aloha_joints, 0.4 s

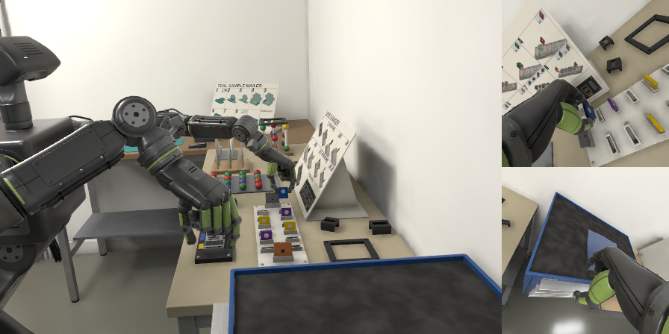R joints 105 72 -80 104 -109 89 -130, 492 -400 241, 0 1 -100, 93 -36 0, 36, tips 15 12 124, 15 81 125, 7 44 74, -10 40 66, -21 39 60. L joints 86 38 -85 72 64 -61 39, 665 236 86, 0 0 -100, -100 1 0, 13, tips 15 -27 124, 16 -66 125, 7 -44 70, -10 -40 62, -21 -39 56. Torso joints 384. Base. Camera 557 -1056 558, 1 96 -29, 100 -3 -6
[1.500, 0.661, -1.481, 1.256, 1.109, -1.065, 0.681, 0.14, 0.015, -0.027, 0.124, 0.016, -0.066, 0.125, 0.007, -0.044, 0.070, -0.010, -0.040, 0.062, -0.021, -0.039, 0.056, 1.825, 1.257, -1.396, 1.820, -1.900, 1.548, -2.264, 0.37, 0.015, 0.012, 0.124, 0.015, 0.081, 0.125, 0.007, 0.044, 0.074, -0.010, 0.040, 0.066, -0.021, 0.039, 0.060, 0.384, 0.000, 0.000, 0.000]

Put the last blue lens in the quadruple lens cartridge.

[1.527, 0.748, -1.465, 1.640, 1.029, -1.245, 0.947, 0.00, 0.016, -0.044, 0.119, 0.018, -0.051, 0.121, 0.007, -0.044, 0.066, -0.010, -0.040, 0.058, -0.021, -0.039, 0.054, 1.825, 1.256, -1.396, 1.818, -1.900, 1.548, -2.264, 0.37, 0.015, 0.012, 0.124, 0.015, 0.081, 0.125, 0.007, 0.044, 0.074, -0.010, 0.041, 0.066, -0.021, 0.039, 0.060, 0.384, 0.000, 0.000, -0.001]
